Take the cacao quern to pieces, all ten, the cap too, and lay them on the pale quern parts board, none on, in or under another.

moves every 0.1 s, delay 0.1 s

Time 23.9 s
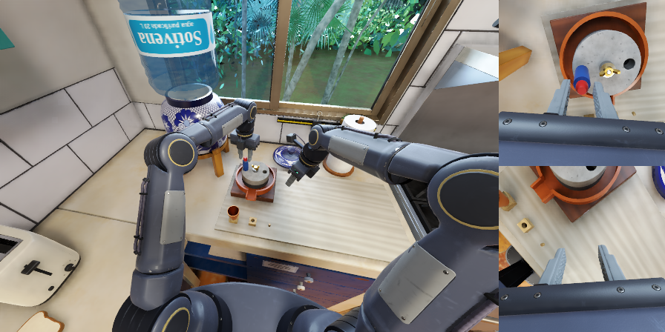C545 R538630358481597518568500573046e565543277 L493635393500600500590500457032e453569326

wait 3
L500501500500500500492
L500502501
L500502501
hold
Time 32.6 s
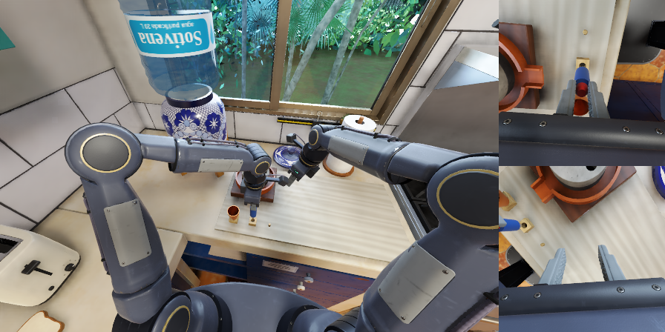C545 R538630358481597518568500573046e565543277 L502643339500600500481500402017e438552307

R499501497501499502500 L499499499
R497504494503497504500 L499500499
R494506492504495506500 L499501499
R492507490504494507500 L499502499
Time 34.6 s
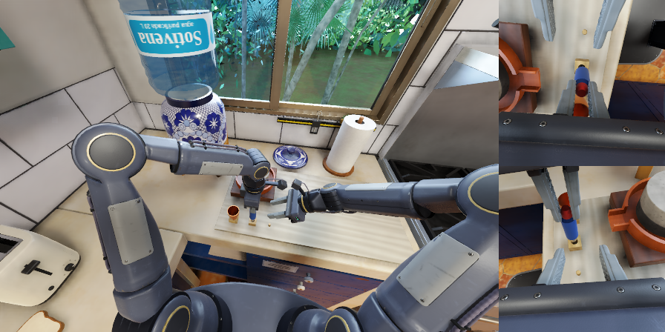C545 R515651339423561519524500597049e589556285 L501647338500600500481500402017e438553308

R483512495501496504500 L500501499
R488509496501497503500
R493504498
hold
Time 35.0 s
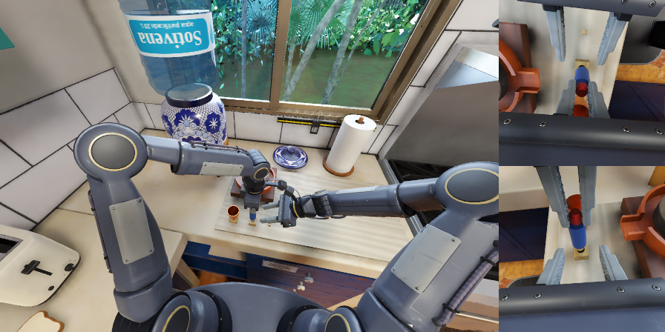C545 R509656337420557517520500598049e592562291 L501648338500600500481500402017e438553309

L499499499
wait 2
L500500499
L500501499
L500502499
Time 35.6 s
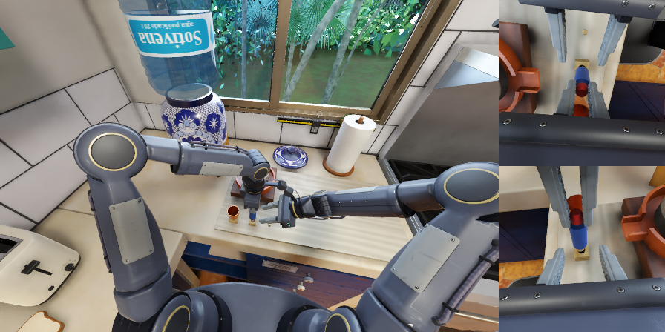C545 R509656337420557517520499598049e592562291 L501648338500600500481500402017e439553309

L500503499
L499504499
R500500499 L499504499
L499504499
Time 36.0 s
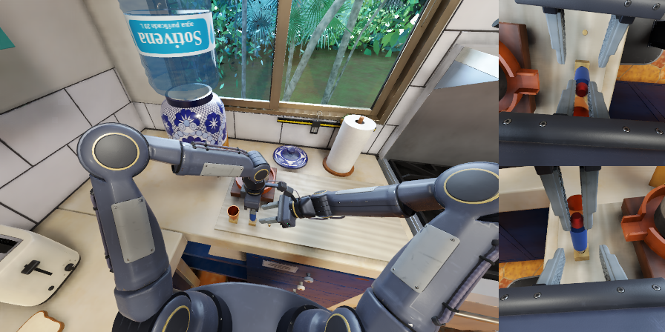C545 R509656337420557517520499598049e592562291 L501650338500600500481500402017e439554309

L500505499
L500505499
L500504499
L499504499
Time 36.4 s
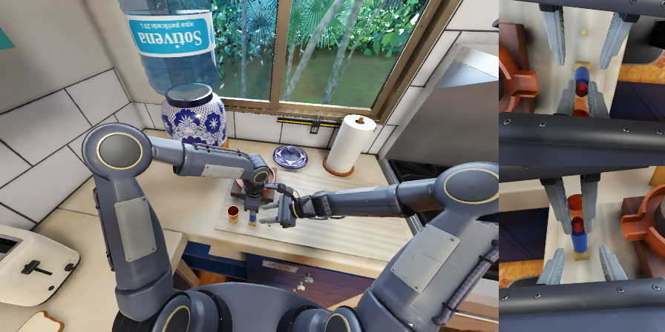C545 R509656337420557517520500598049e592562292 L501652338500600500480500402017e440555311

L499504499
L500504499
L500503499
L499499499
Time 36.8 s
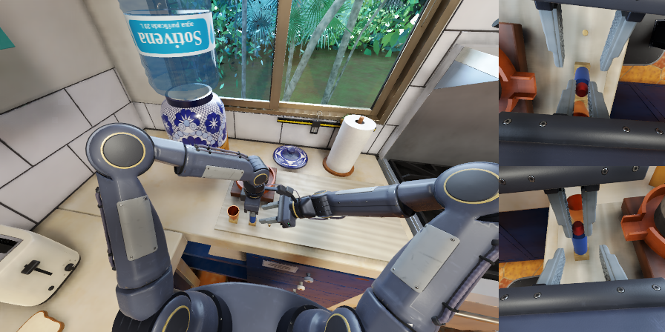C545 R509656337420557517520499598049e592562292 L502654338500600500481500402017e440555311

hold
hold
L500499499
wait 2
R496502499500500500497
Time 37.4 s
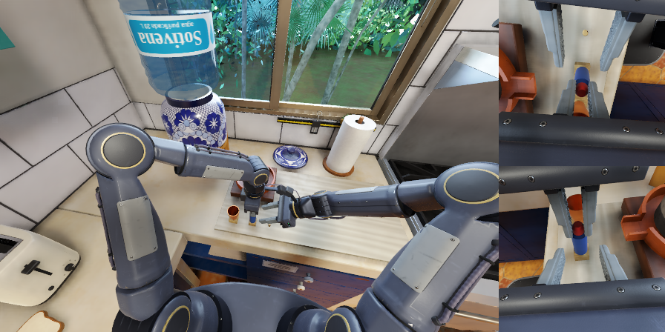C545 R509656337420557517520499598049e592562292 L501654338500600500481500402017e440555311

R492506500
R486510501
R482512502500500500494
R481514503
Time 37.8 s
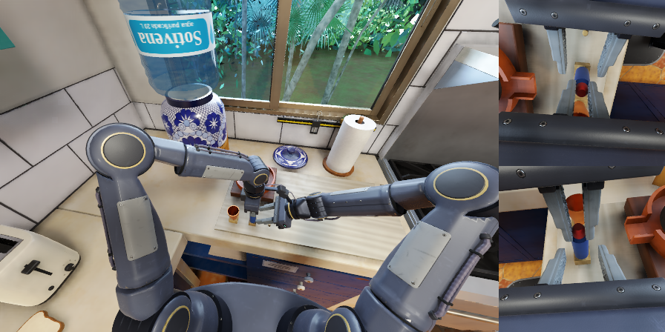C545 R504660338420557517520500598039e592567297 L501654338500600500481500402017e440555311

R482514503
R487510501500500500500
R492506499
hold
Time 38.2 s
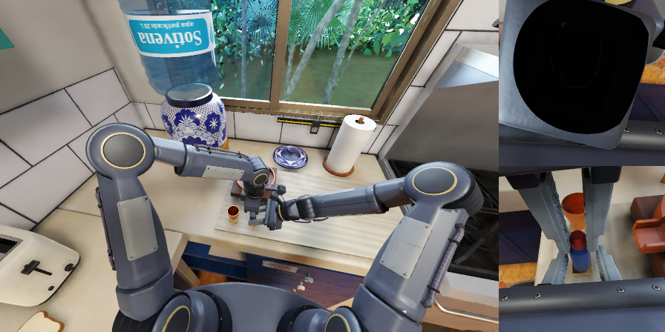C545 R498665339420557516520500598039e592574303 L502654338500600500481500402017e440555311

hold
hold
hold
R499500499500500500461
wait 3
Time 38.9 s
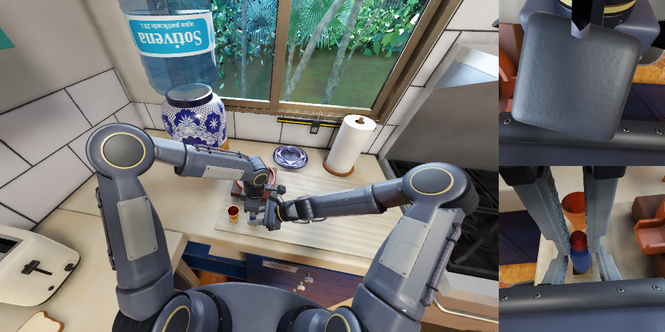C545 R498665339420557516520500598039e592574304 L501654338500600500481500402017e440555311

hold
hold
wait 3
L500497500
L500496500
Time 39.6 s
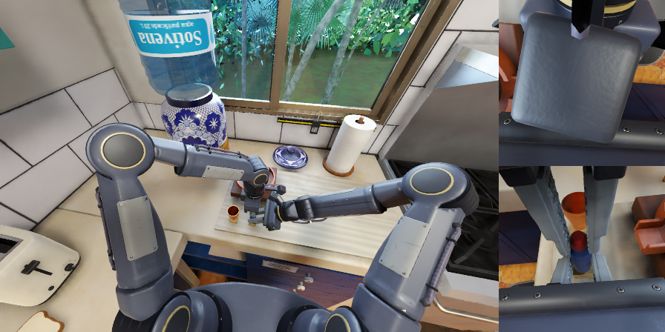C545 R498665339420557516520500598024e592574304 L502654338500600500481500402017e440555311

L500496499
L499495499
R500501499 L499495499
L499495499
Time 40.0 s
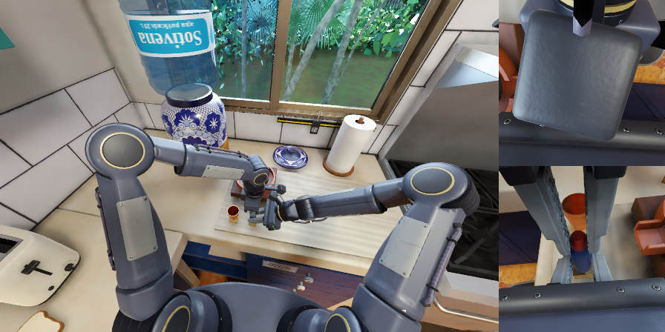C545 R498665339420557516520500598024e592574304 L501652338500600500481500402017e440554310

L500497498
L500497498
L499497498
L499496499
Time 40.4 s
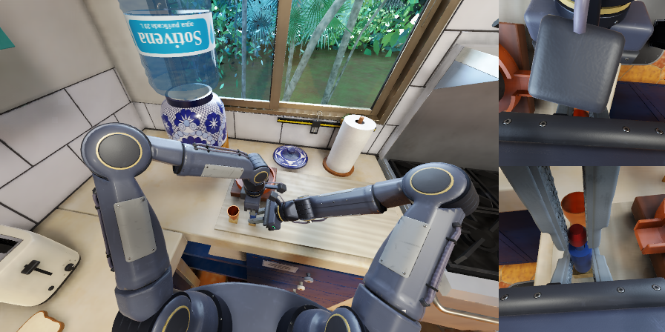C545 R498665339420557516520500598024e592574304 L501651338500600500481500402017e439554310

L499496499
L500496499
L500496499
L500497499
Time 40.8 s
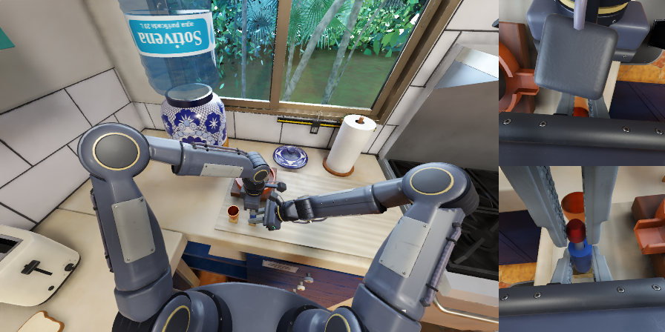C545 R498665339420557516520500598024e592574304 L501650338500600500481500402017e439554309

L500497499
L500496499
L500496498
L500496498
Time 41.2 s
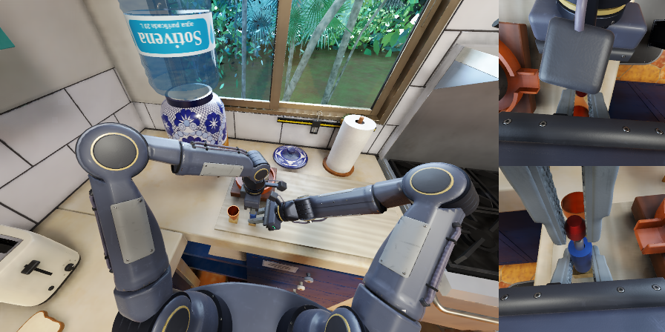C545 R498665339420557516520500598024e592574304 L501649338500600500481500402017e439553309

L500497499
L500498499
L500499499
hold
hold
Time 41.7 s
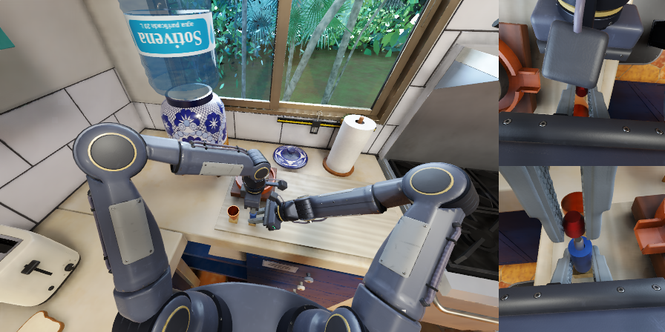C545 R498665339420557516520500598024e592574304 L502648338500600500481500402017e439553308

R499498499 L496495502500497500500
L491492506500494500500
R499498499 L487492509500490500500
R500498499 L486494510500487500500
R500498498 L486497510501485500500
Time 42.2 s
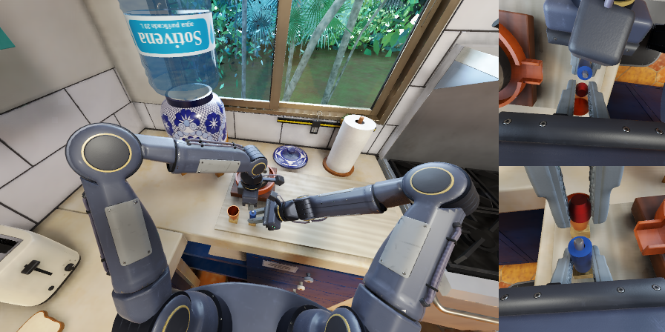C545 R498664339420557516520500598024e592574303 L498645341500600500491500400017e436552306

R500498498 L488502508501484500500
R500497499 L488504508500483500500
R500497499 L488504509500483500500
L489504509500484500500
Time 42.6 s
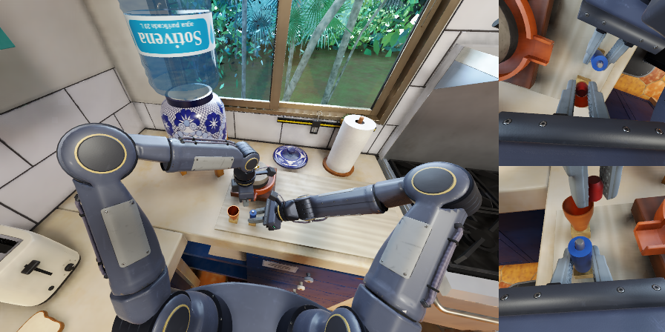C545 R498664339420557516520500598024e592573303 L493646345500600500513500401017e435551306

R500498499 L489504508500484500500
R500498499 L489504508500484500500
R500498499 L488504509501484500500
R499498498 L488504509501484500500
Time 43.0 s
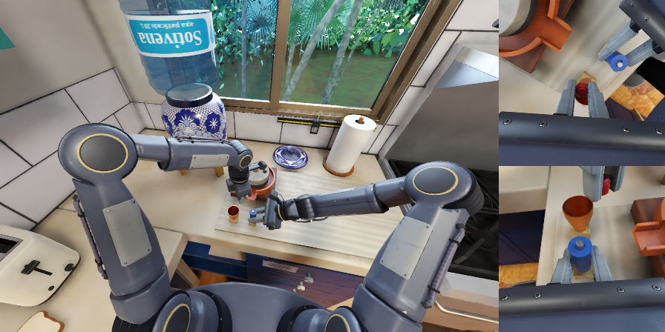C545 R498663339420557516520500598024e591572302 L488648350500600500539500408017e435552306

R500498498 L489503508500484500500
R500498499 L489503509500484500500
R500498499 L489504510500484500500
R499498499 L489504509500484500500
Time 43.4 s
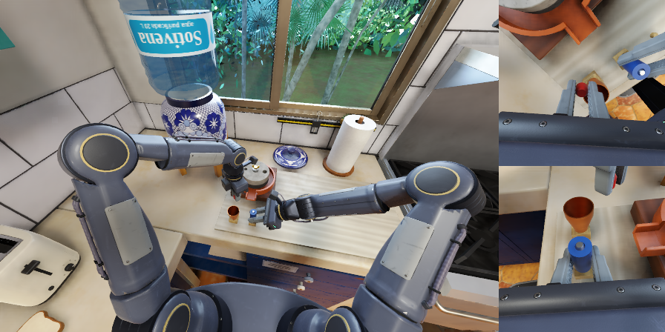C545 R498662339420557516520500598024e591571302 L483650354500600500560500420017e434552306

R499498499 L489504508500484500500
R500497499 L489505508500483500500
R500497499 L491510508500485500500
L494520506501490500500
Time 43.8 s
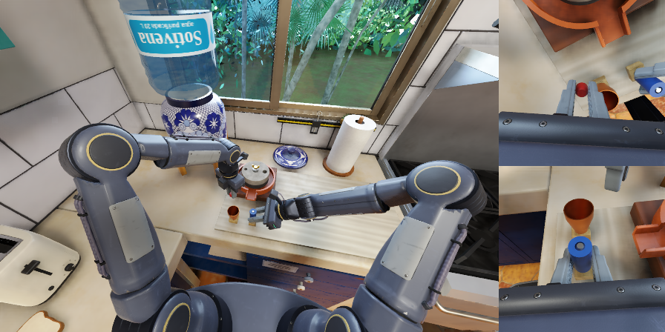C545 R498662339420557516520500598024e591571301 L479652358500600500578500437017e435553308

R499498500 L497530504
R499497500 L499533501500499500500
R500498499 L500531499
R500498498 L500524498
